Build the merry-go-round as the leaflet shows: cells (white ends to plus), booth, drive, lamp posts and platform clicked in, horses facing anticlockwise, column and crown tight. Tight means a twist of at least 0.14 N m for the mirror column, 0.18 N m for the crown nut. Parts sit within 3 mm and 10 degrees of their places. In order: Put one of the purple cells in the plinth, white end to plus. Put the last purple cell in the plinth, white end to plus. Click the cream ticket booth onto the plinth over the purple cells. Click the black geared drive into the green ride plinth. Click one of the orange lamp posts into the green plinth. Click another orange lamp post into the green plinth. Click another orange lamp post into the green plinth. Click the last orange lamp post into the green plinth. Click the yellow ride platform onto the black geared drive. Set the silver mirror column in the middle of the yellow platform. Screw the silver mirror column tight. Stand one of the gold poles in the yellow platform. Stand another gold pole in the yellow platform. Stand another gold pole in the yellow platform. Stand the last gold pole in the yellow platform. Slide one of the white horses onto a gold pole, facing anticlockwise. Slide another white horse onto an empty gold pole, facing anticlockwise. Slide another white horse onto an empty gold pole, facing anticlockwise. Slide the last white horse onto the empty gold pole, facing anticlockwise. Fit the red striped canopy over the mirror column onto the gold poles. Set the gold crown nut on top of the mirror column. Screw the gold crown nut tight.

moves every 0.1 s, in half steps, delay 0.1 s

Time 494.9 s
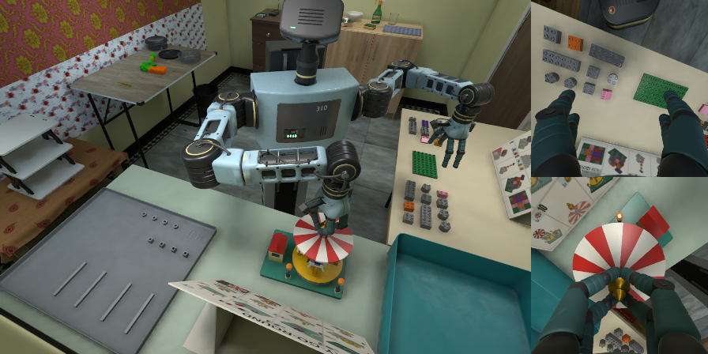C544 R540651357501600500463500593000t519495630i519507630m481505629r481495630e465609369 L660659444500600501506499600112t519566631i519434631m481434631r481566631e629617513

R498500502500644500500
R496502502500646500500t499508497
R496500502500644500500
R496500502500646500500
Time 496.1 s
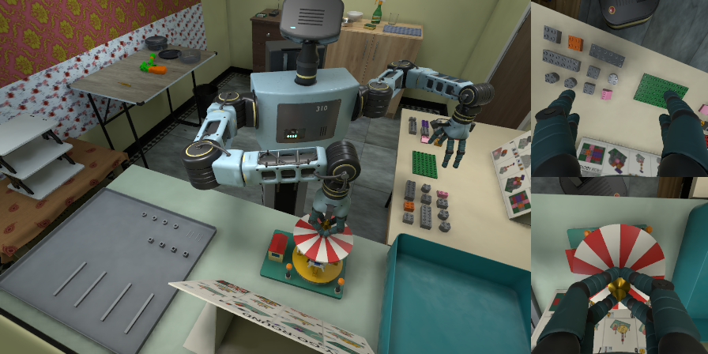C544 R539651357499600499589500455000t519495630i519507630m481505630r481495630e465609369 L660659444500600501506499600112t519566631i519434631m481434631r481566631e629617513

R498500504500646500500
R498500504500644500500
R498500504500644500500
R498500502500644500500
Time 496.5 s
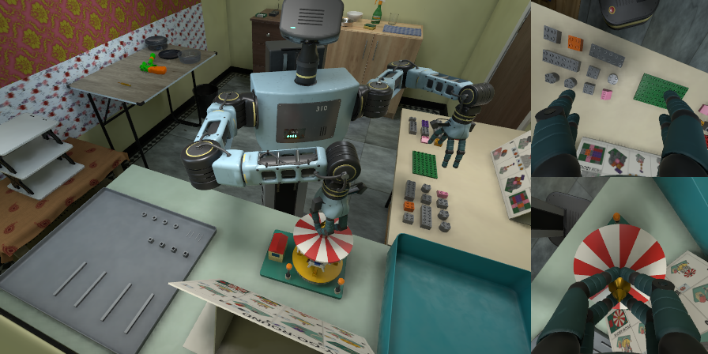C544 R539651357499600500519501402000t519495630i519507630m481505630r481496629e465609369 L660659444500600501506499600112t519566631i519434631m481434631r481566631e629617513

R498500502500646500500
R498500502500646500500
R498500502500646500500
R498502502500646500500
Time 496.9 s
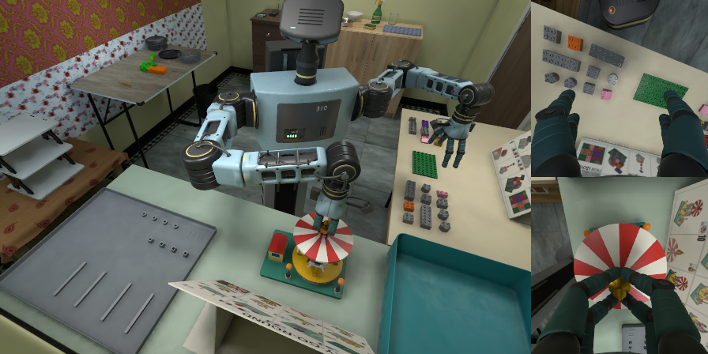C544 R540652358499600501451501413000t519495630i519507630m481505630r481496629e465609369 L660659444500600501506499600112t519566631i519434631m481434631r481566631e629617513

R498500502500640500500
R498500502500604500500
R498500502500560500500
hold
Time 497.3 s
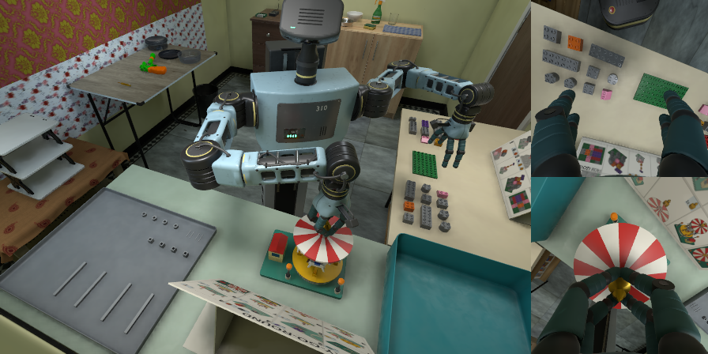C544 R540652358500600502404501471000t520495630i519507630m481505630r481496629e465610369 L660659444500600501506499600112t519566631i519434631m481434631r481566631e629617513

hold
R498500502500502500500
hold
hold
R496500502500496500500t499506497i500488495m500490495r500509495
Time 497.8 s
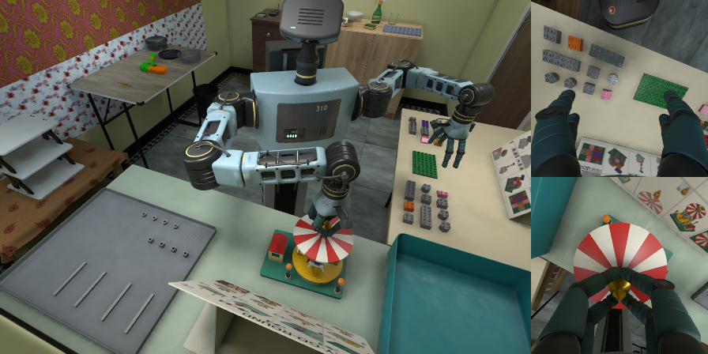C544 R540652357500600501402501481000t520495630i519507630m481505630r481496629e465610369 L660659444500600501506499600112t519566631i519434631m481434631r481566631e629617513

R496500502500490500500t499499499i500497498m500499498r500500498
R496500502500474500500t499490501i500507501m500509501r500490501
R498500502500452500500t499486501i500512501m500514501r500486501e502496500
R498498502500416500500t499486501i500513501m500515502r500486502
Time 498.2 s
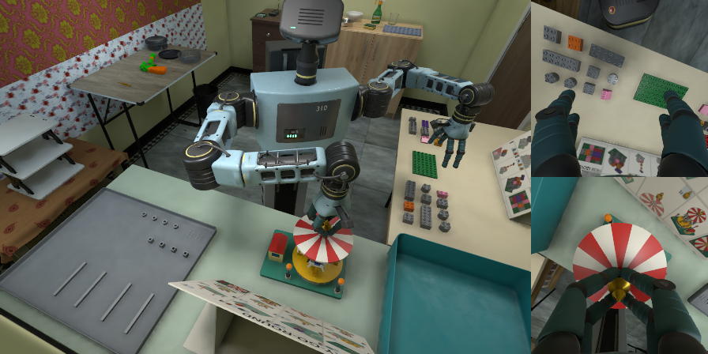C544 R540652357500600501404501473003t519490630i519509630m481508629r481491630e465610369 L660659444500600501506499600112t519566631i519434631m481434631r481566631e629617513

R498498502500384500500t499490501i500512501
R498496502500362500500t500497500i500504500m500504500r500496500
R498498502500352500500t500501500m500501500r500499500
R498498500500348500500i500498500r500501500e502500500
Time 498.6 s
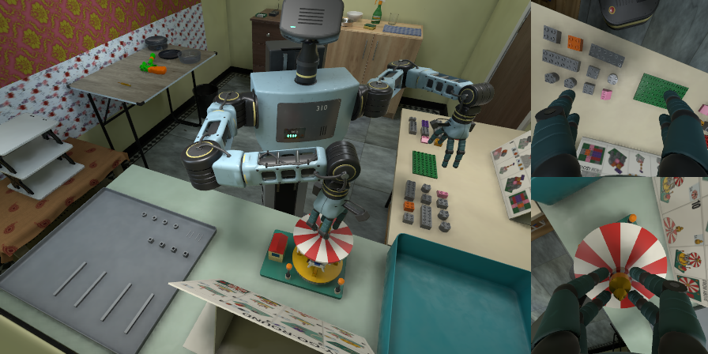C544 R540651358499600501446500416026t518479631i519521631m481520631r481480631e465610369 L660659444500600501506499600112t519566631i519434631m481434631r481566631e629617513

R498498502500346500500m500499500
R498498502500346500500
R498498502500346500500
R498498502500346500500
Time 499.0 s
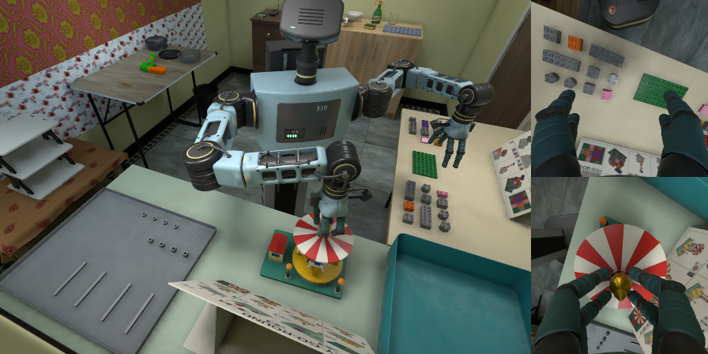C544 R539651358498600500518500402023t518481631i519519631m481519631r481481631e465610369 L660659444500600501506499600112t519566631i519434631m481434631r481566631e629617513

R498500500500346500500e500502500
R498500500500346500500
R498500500500346500500
R498500502500346500500
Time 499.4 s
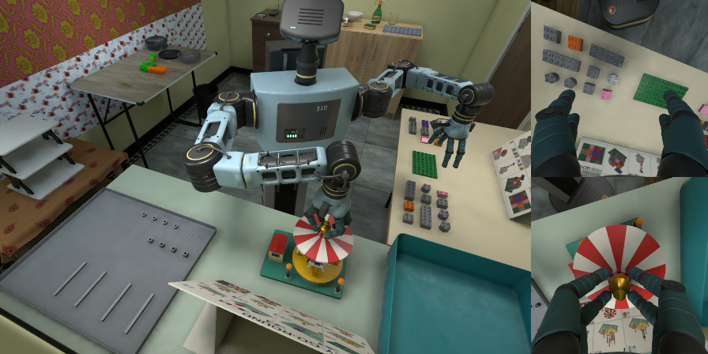C544 R539651357499600499586500449022t518481631i519519631m481519631r481481631e465611369 L660659444500600501506499600112t519566631i519434631m481434631r481566631e629617513

R498500502500348500500
R498500502500348500500e502500500
R498500502500346500500
R498500502500346500500
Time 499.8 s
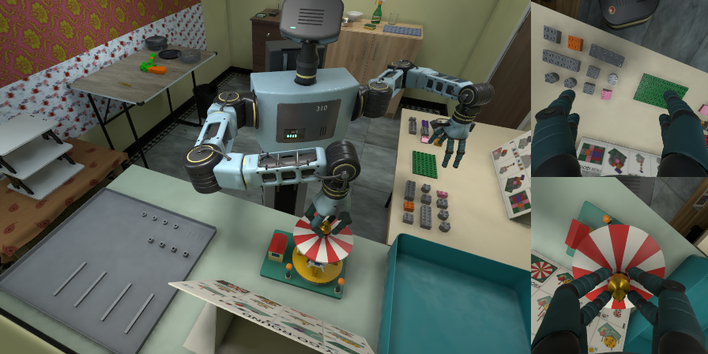C544 R539651357500600499595500531022t518481631i519519631m481519631r481481631e465612369 L660659444500600501506499600112t519566631i519434631m481434631r481566631e629617513

R498500502500346500500
R498498502500346500500
R498498502500346500500e502496500
R498498502500346500500
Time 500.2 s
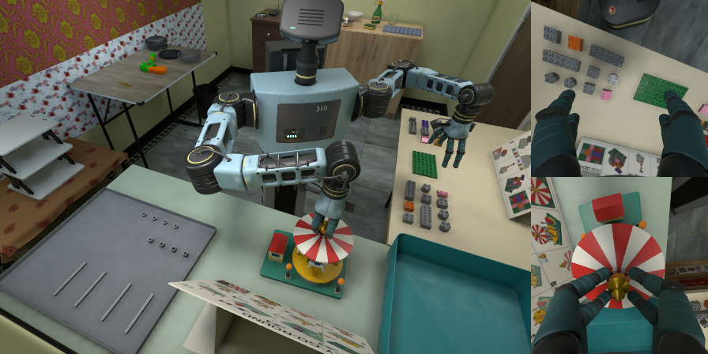C544 R540651357501600500538500592022t518481631i519519631m481519631r481481631e466613369 L660659444500600501506499600112t519566631i519434631m481434631r481566631e629617513

R498500502500348500500
R498500502498348500500
R496498502498346500500
R496498502498346500500
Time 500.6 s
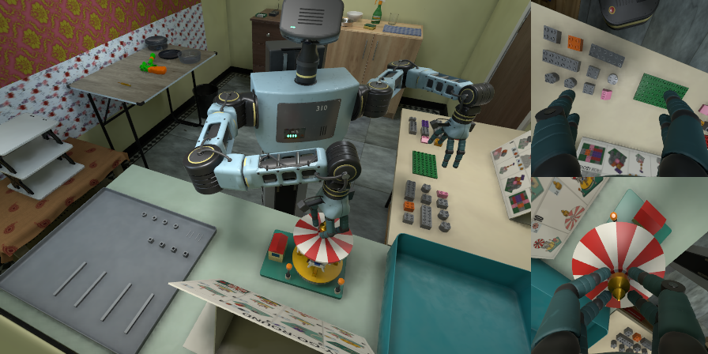C544 R540651357501600500456500590022t518481631i519519631m481519631r481481631e466613369 L660659444500600501506499600112t519566631i519434631m481434631r481566631e629617513

R496496502500354500500e502500500
R498498502500394500500
hold
hold
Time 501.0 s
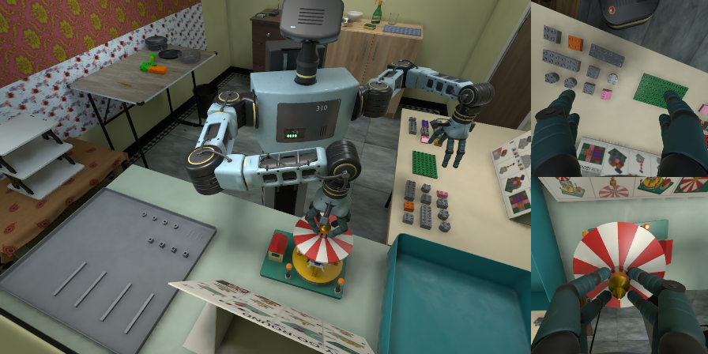C544 R540651358500600501407500536022t518481631i519519631m481519631r481481631e466613369 L660659444500600501506499600112t519566631i519434631m481434631r481566631e629617513

hold
R498498500500498498500
hold
hold
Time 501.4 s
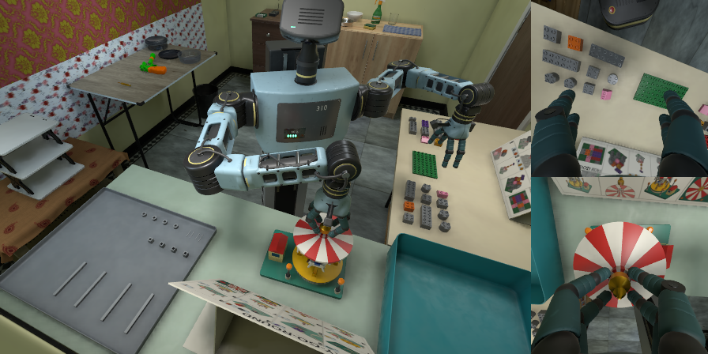C544 R540651358501600501405500531022t518481631i519519631m481519631r481481631e466613369 L660659444500600501506499600112t519566631i519434631m481434631r481566631e629617513

R498500502500500500500
R498500502500502500500t500505500i500495500m500496500r500505500
R498500502500506500500
R496500502500512500500t500505500i500495500m500496500r500505500
R496498502500518500500t500505500i500495500m500496500r500505500
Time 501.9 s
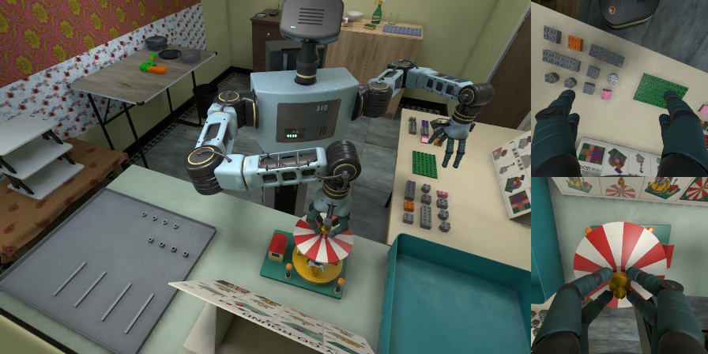C544 R540651358501600501405500532016t518484631i519516631m481517631r481484631e466614369 L660659444500600501506499600112t519566631i519434631m481434631r481566631e629617513

R496500502500534500500t500505500i500495500m500496500r500505500
R496500502500556500500t500499500i500495500m500496500r500505500
R498500502500586500500t500499500i500495500m500496500r500505500e502496500
R498500502500614500500i500495500m500496500r500505500
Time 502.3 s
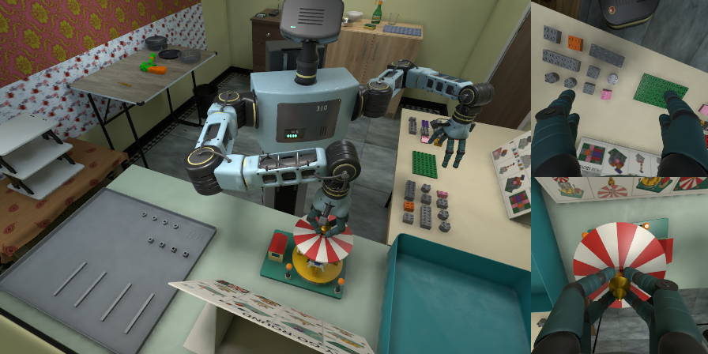C544 R540651357501600501412500547008t518487631i519511631m481512631r481489631e466614369 L660659444500600501506499600112t519566631i519434631m481434631r481566631e629617513

R498500502500634500500i500495500m500496500r500505500
R498500502500644500500i500495500m500496501r500505500e502496500
R498500502500648500500m500496501
R496500500500648500500t500503499i500495498m500497499r500505498
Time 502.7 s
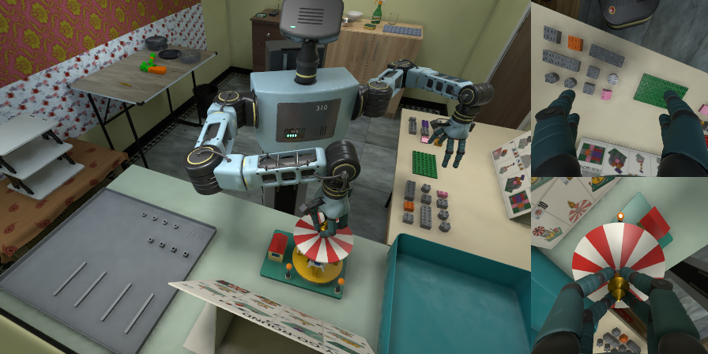C544 R540651357501600500461500592005t518486631i519507632m481509631r481492632e466613369 L660659444500600501506499600112t519566631i519434631m481434631r481566631e629617513

R496500500500650500500t500507497i500490494m500491495r500511494e500496500
R496500500500650500500t500511496i500484491m500486492r500517491
R496500500500650500500t500509496i500484491m500485492r500517491
R496498500500650500500t500508497i500484492m500485492r500517491e502496500
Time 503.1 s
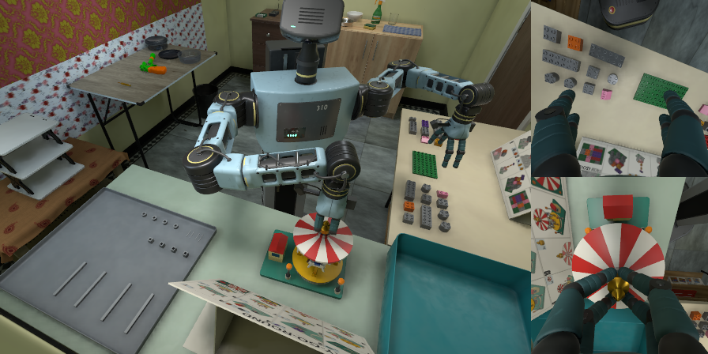C544 R540652357501600499542500591000t519490630i519505631m481507631r481493631e465613369 L660659444500600501506499600112t519566631i519434631m481434631r481566631e629617513

R496498502500650500500
R496498502500650500500e500492500
R496498502500650500500 Le504504496
R496498502500650500500e500494500
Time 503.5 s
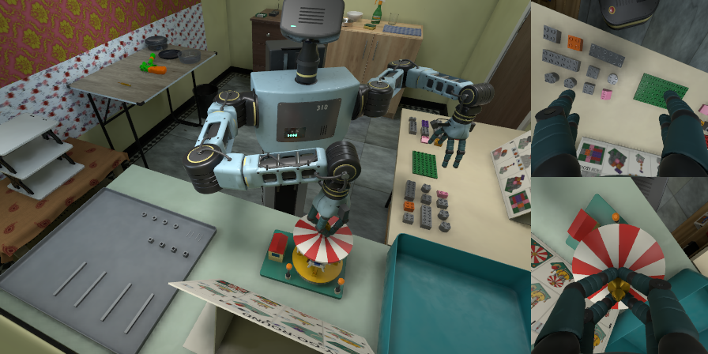C544 R539652357500600499595501530000t519491629i519505631m481506631r481494631e465612369 L660659444500600501506499600112t519566631i519434631m481434631r481566631e629616513

R496498502500650498500 Le504506496
R496498502500650498500e500492500
R496498504500650498500
R496498504500650500500
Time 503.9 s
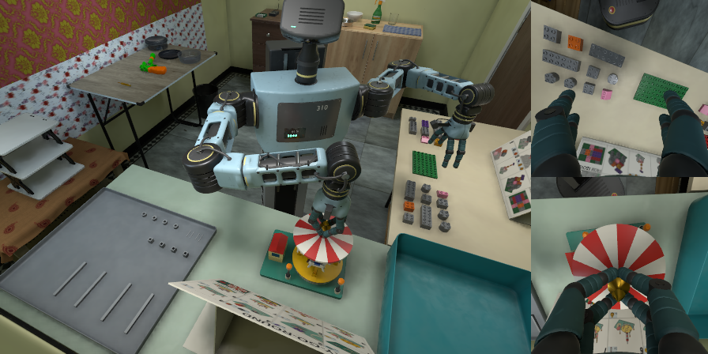C544 R539652357499600499586500450000t519491629i519505631m481507631r481494631e465612369 L660659444500600501506499600112t519566631i519434631m481434631r481566631e629617513

R496498504500650500500e502494500
R498498504500650500500
R498498504500648500500
R498498504500648500500e502494500
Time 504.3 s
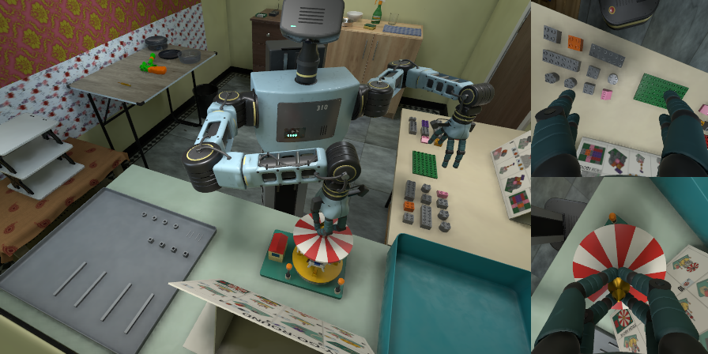C544 R539652357499600500510500401000t519491629i519505631m481507631r481494631e465611369 L660659444500600501506499600112t519566631i519434631m481434631r481566631e629617513

R498498504500650500500
R498498504500650500500
R498498504498650500500e496488502
R498498504498650500500
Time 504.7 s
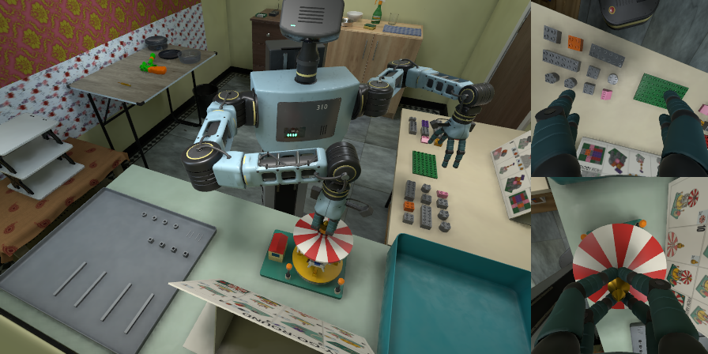C544 R540652357499600501433500425000t519491629i519505631m481506631r481494631e465610369 L660659444500600501506499600112t519566631i519434631m481434631r481566631e629616513

R498498504498624500500
R498496504500580500500
hold
hold
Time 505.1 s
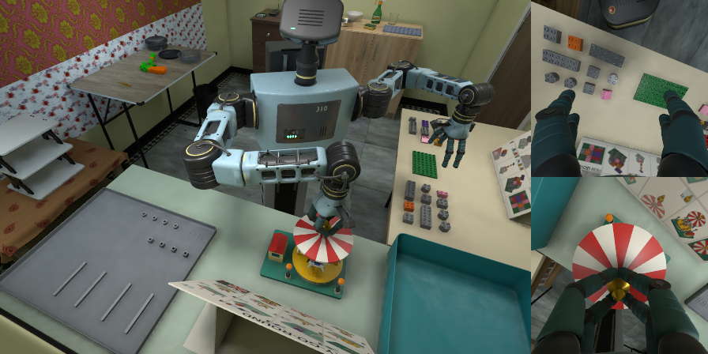C544 R540652357500600501403500477000t519491629i519505631m481506631r481494631e465609369 L660659444500600501506499600112t519566631i519434631m481434631r481566631e629618513

hold
hold
R498498502500496498500t500505498i500488494m500488494r500513494
R500498502500490498500t500502499i500496498m500496498r500504498
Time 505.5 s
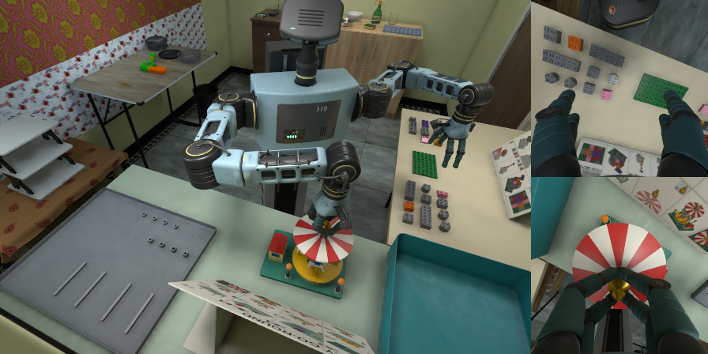C544 R540652357500600501402500482000t519491630i519504631m481506631r481494631e465609369 L660659444500600501506499600112t519566631i519434631m481434631r481566631e629618513

R500498504500474498500t500499500i500501500m500501500r500499500
R500496504500454500500t500497500i500503500m500503500r500497500
R500496502500416500500t500494500i500504500m500505500r500495500
R498498502500384500500t500488501i500513499m500512500r500487499
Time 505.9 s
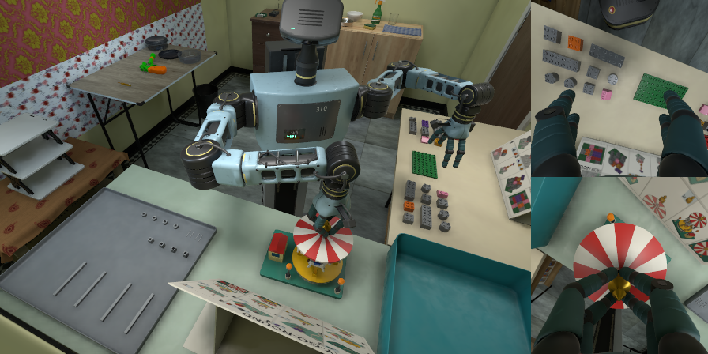C544 R540651358500600501408500461005t519489630i519510632m481509631r481491631e465609369 L660659444500600501506499600112t519566631i519434631m481434631r481566631e629618513

R498498502500360500500t499488501i500513499m500513500r500486499e498500500
R496498500500350500500t499495501i500512498m500513499r500492499
R496498500500348500500t500501501i500504500m500505500r500498500
R496500500500346500500i500499500m500499500
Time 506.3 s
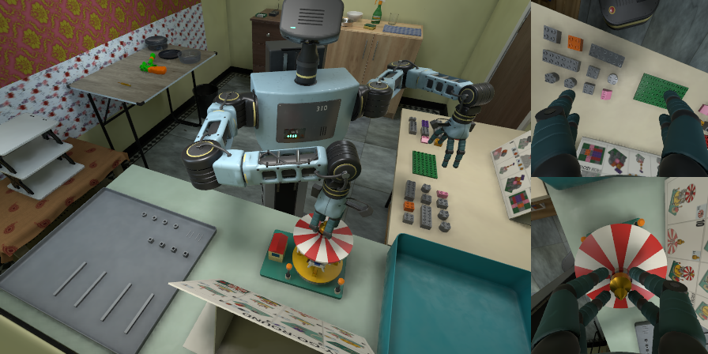C544 R540651358499600501454500411027t518479631i519522630m481522630r481480631e465610369 L660659444500600501506499600112t519566631i519434631m481434631r481566631e629617513

R496500502500346500500
R496500502500346500500
R498500502500346500500e500502500
R498500500500346500500
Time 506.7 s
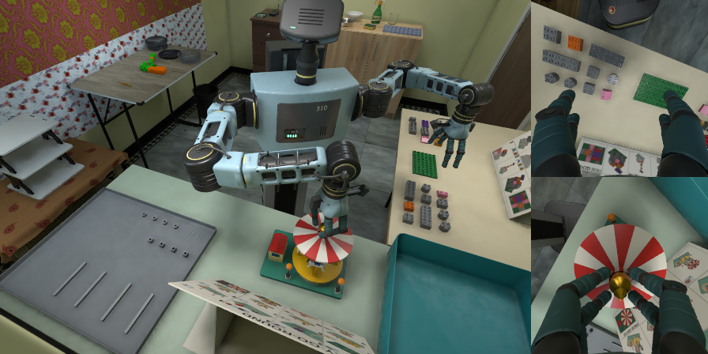C544 R539651358498600500537500407022t519481631i519520631m481520631r481481631e465611369 L660659444500600501506499600112t519566631i519434631m481434631r481566631e629617513

R498500500500346500500
R498500500500346500500
R498500502500346500500
R498500502500346500500e502498500
